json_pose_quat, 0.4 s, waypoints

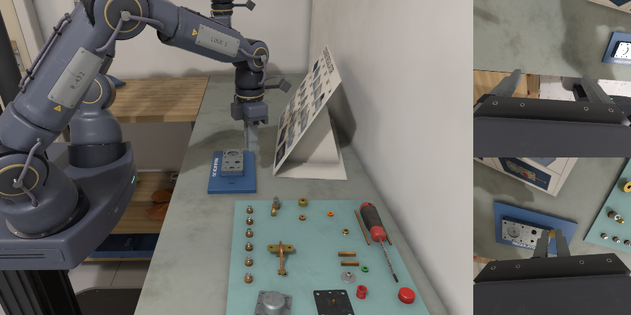R 501 50 952, 0 0 -100, 35 -94 0, 13. L 424 416 1102, 0 0 -100, 0 -100 0, 110. Base. Camera 498 -761 1350, -4 88 -47, 100 2 -4
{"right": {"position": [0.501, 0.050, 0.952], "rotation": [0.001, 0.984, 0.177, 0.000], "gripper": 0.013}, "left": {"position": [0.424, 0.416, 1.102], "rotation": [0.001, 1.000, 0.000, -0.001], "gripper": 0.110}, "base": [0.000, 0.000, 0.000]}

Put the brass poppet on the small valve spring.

{"right": {"position": [0.454, 0.129, 0.932], "rotation": [0.001, 0.984, 0.179, -0.001], "gripper": 0.007}, "left": {"position": [0.423, 0.415, 1.102]}}
